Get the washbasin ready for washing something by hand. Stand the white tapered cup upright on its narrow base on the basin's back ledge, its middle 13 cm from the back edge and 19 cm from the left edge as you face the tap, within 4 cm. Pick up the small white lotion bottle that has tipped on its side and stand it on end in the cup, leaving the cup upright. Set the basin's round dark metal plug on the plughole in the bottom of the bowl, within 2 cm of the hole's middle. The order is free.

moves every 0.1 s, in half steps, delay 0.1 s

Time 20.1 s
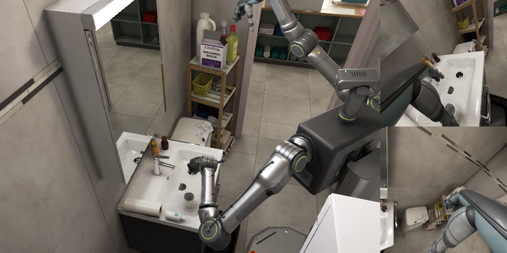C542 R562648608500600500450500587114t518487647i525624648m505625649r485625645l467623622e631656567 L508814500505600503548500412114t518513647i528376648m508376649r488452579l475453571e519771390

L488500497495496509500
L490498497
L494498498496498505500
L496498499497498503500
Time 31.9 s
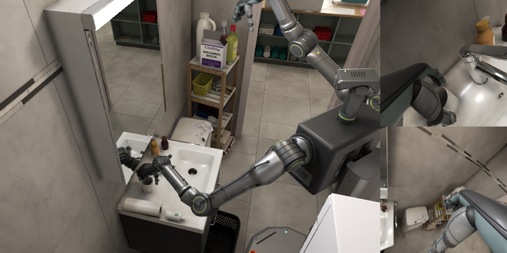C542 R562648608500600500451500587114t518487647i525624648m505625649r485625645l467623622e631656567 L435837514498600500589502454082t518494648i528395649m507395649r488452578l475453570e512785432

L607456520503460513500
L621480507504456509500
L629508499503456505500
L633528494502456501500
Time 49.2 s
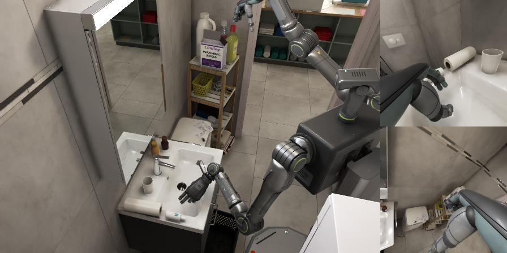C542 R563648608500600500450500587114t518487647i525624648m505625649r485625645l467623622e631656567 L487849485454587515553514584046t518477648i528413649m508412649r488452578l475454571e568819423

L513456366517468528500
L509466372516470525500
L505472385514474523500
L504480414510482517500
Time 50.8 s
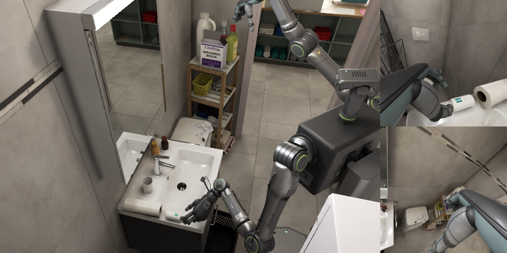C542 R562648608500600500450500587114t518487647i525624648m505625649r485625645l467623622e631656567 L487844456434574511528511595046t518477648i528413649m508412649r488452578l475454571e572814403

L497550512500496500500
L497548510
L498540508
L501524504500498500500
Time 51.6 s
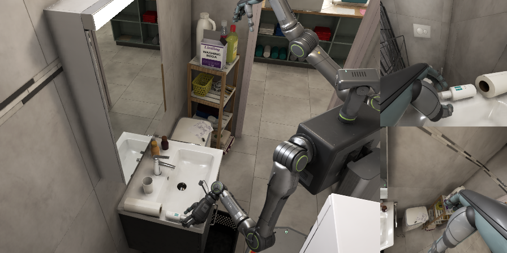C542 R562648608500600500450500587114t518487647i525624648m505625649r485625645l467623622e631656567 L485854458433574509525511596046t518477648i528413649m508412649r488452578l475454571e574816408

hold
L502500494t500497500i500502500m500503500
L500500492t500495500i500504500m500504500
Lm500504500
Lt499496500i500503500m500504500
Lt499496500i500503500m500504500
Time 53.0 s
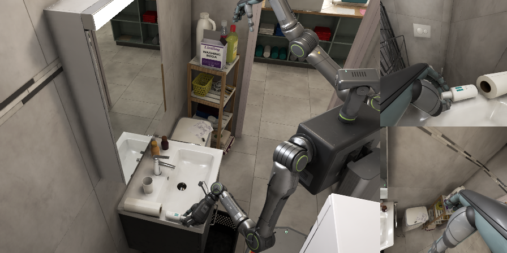C542 R562648608500600500450500587114t518487647i525624648m505625649r485625645l467623622e631656567 L485854457433574509525511596018t518463648i528426650m508428650r488452578l475454571e573816407

L505454504t500499500i500502500m500501500
L503448503t501486496i499507498m499506497r500500499l500500499
L503450503t503473490i498512495m499512493r500500496l500500497
L501462502t503470488i498514494m499515492l501500497
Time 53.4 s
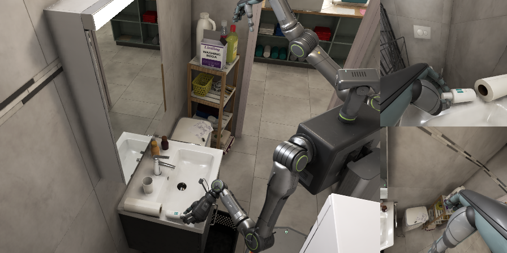C542 R562648608500600500450500587114t518487647i525624648m505625649r485625645l467623622e631656567 L486848458433574509525511596013t518461648i528430649m507430649r488452578l475454570e571815406

Lr500500496l501499497
Lt502471489i497513495m499516493r500500497l501499497
Lt502471488r500500497l501499497
Lt502470487i497513495r500499497l500499497
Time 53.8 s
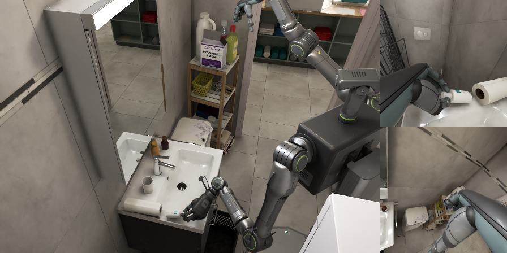C542 R562648608500600500450500587114t518487647i525624648m505625649r485625645l467623622e631656567 L485845458434574509525511596010t519459648i528432648m507431649r488452573l475453566e570815406

Lt502469487m499516492r500499497l500500497
Li497514495m499517492r500499497l500500497
Li497515494m500518491r499499497l500499498
L503490505496506501500t502468486
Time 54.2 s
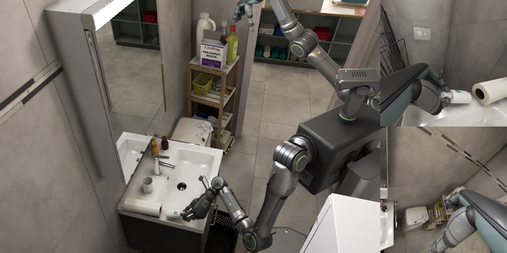C542 R562648608500600500450500587114t518487647i525624648m505625649r485625645l467623622e631656567 L485844459433574509525511596009t519459647i527432649m506431649r489451569l475452562e570815406

L502478515488518499500r499499498l500499499
L500460529476532497500
L495444540464546494500
L488432551456554494500t501467486r500498499l500499500
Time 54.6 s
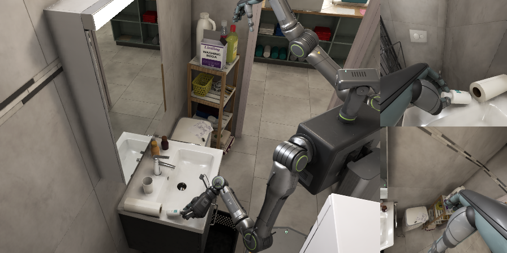C542 R562648608500600500450500587114t518487647i525624648m505625649r485625645l467623622e631656567 L485841461436576510536518592009t519459647i528432648m508431649r488450567l474451561e571815407

L480426557449558496500
L472424561447560497500
L466426563444560501500
L459426565441560502500
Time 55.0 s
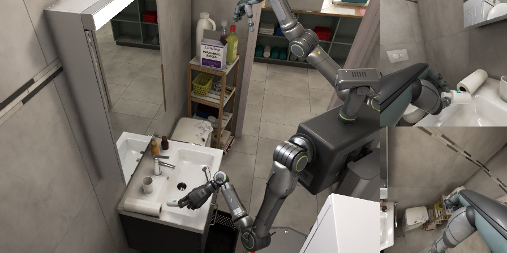C542 R563648608500600500451500587114t518487647i525624648m505625649r485625645l467623622e631656567 L482830470442581508563538568009t519459648i528432648m508431649r488449567l474450561e566814408

L454426566441558504500
L450426567441558504500
L446428568440558506500
L444434565440558508500
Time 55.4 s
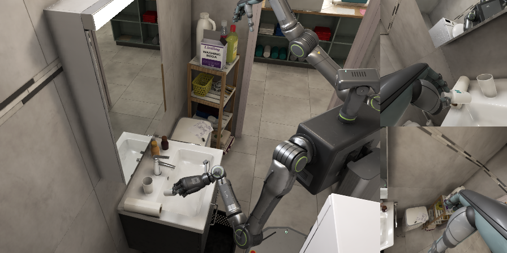C542 R562648608500600500450500587114t518487647i525624648m505625649r485625645l467623622e631656567 L474819481443582500578555529009t519459648i528432648m508431649r488449567l474450561e555811410

L445440563441556510500t500467486i497514495
L443446561441556510500
L439452560439556510500
L438462559440556508500
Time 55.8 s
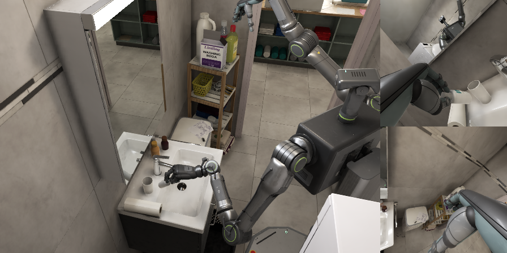C542 R562648608500600500450500587114t518487647i525624648m505625649r485625645l467623622e631656567 L464810491438578491578561485009t519459648i528432649m508431649r488449567l474450561e542805411

L436472559440556506500
L440486558443554505500
L444498557445552503500
L453508549450546500500
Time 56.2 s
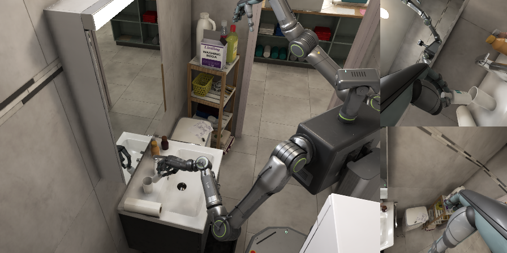C542 R562648608500600500451500587114t518487647i525624648m505625649r485625645l467623622e631656567 L453806500432572485565550444009t519459648i528432649m508431649r488449567l474450561e530797412

L462514539459540499500
L475514524471528498500
L486508513
hold
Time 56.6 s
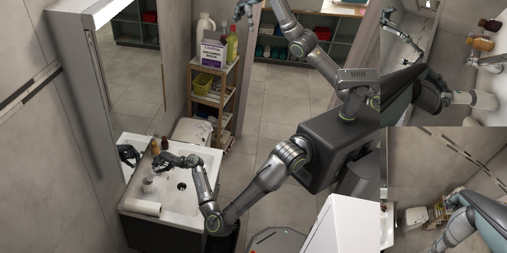C542 R562648608500600500450500587114t518487647i525624648m505625649r485625645l467623622e631656567 L447808506429568483552535422010t519459648i528432649m508431649r488449567l474450561e525793414

hold
L502498499500502500500
L504498499
Lt499468485i498513494
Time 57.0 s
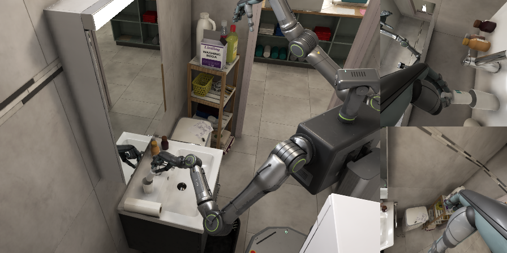C542 R562648608500600500450500587114t518487647i525624648m505625649r485625645l467623622e631656567 L446809506429568484550533420010t519459648i528432649m508431649r488449567l474450561e525793413

hold
L498502499501500498500
L490508499502502492500t500467486i497511496m498519490
L480518498502502486500
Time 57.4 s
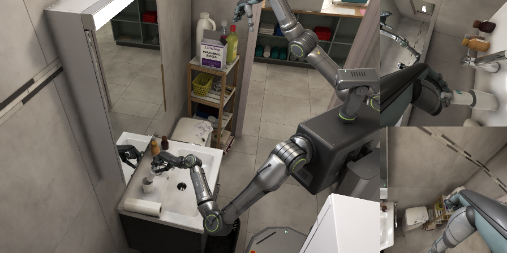C542 R562648608500600500451500587114t518487647i525624648m505625649r485625645l467623622e631656567 L446809506429569484550533420009t517459647i529433648m509430649r488449567l474450561e524792413

L471526500500502479500
L464534502497502474500
L459546505494500469500
L455564504491500464500t505468487m497522489
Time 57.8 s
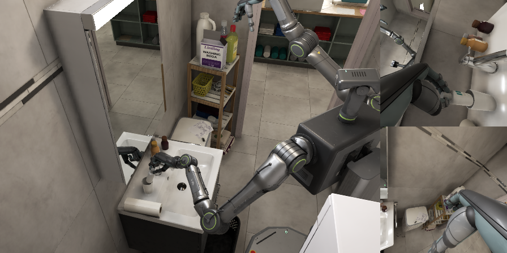C542 R563647608500600500451500587114t518487647i525624648m505625649r485625645l467623622e631656567 L442812507436575485552528419009t513458647i528434648m510428650r488449567l474450561e519788415

L453578503491498460500t510469487i497512495m496521490
L457596496489498459500
L461572506493500467500
R505494495 L480544505493500473500
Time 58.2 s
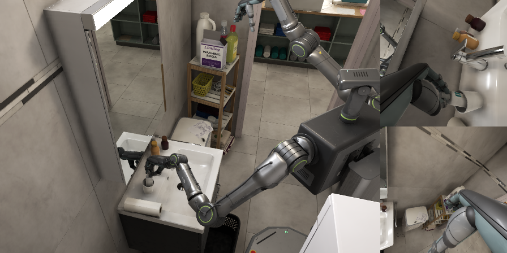C542 R561648608501600500450501587114t518487647i525624648m505625649r485625645l467623622e631655566 L435825508453586480557512419007t513457646i527436647m506427651r488449567l474450561e515786422

L495534503495500480500t506470487
R523494498 L499526502496500484500
L498524501497500489500t504470487
L493518502
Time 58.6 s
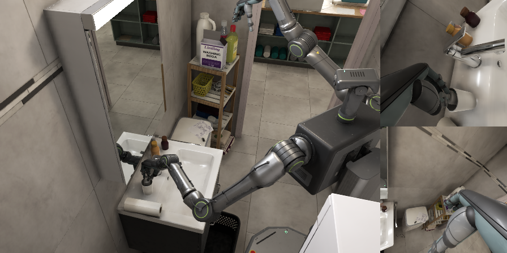C542 R563647608500600500451500587114t518487647i525624648m505625649r485625645l467623622e631656568 L433831508463590477558503418007t514456646i527435648m505427651r488449567l474450561e513785427

L494512500499500496500t503471487i498512494
R499502496
hold
Lt503471487i498511495m501522489
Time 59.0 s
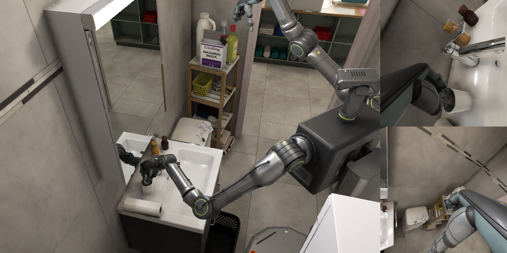C542 R562648608500600500450500587114t518487647i525624648m505625649r485625645l467623622e631656567 L432833509466591477558501418007t512456646i527436647m505427651r488449567l474450561e513785429

hold
hold
Lt502471488m501522489
Lt501485495i499505498m501512495
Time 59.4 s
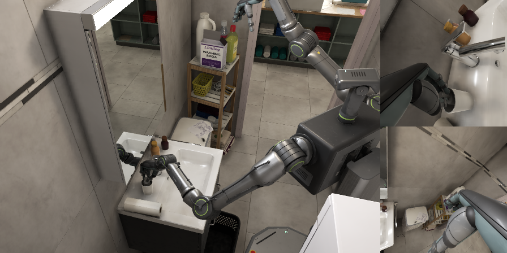C542 R562648608500600500450500587114t518487647i525624648m505625649r485625645l467623622e631656567 L432833509466591477558501418006t511456646i528437647m505427651r488449567l474450561e513785429

Lt501500500i500499500m499500500
Lt501500500m499500500
L504500499t501500500i500498501m499500500
Lt501500499i500498500m500500499
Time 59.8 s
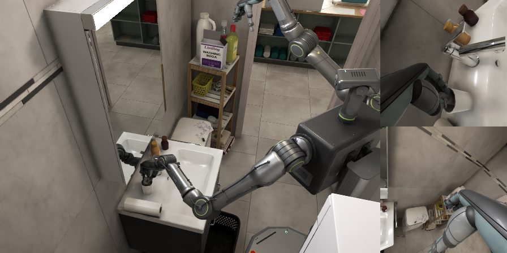C542 R562648608500600500450500587114t518487647i525624648m505625649r485625645l467623622e631656567 L432833509466591477558501418010t511458646i528436646m505425651r488449567l474450561e513785428

Lt501501499i500498500m500499499
Lt501504499i500493500m500496499r500500501
Lt504510501i501485502m501493499r500500504l500500503
Lt505512502i501479502m502492499r500501505l501503506
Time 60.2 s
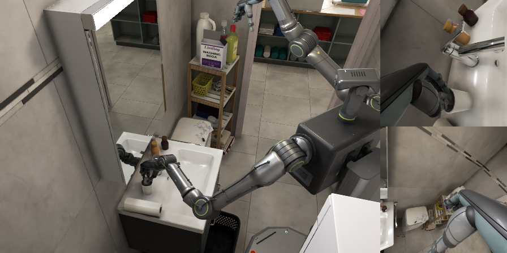C542 R562648608500600500450500587114t518487647i525624648m505625649r485625645l467623622e631656567 L432834509466591477558501418016t512461645i527433646m505422650r488449567l474450561e513785429

Lt505513502i500475502m502492499r500503508l501503507
Lt503512501i500477500m501491499l500501504
Lt502514501i500478500m500492500r500500502l500500502
Lt501509501i500493501m500495500r500500502l500500502
